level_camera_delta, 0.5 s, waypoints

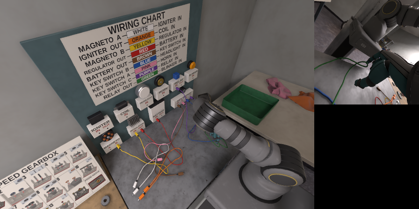R 253 689 434, 5 95 -31, 14 -31 -94, 38, tips 13 5 104, 12 74 105, 5 36 62. Base. Camera 800, -6 69 72, 100 8 0

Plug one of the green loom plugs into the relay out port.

R459458504519525518501t500499500i500500500m500500500
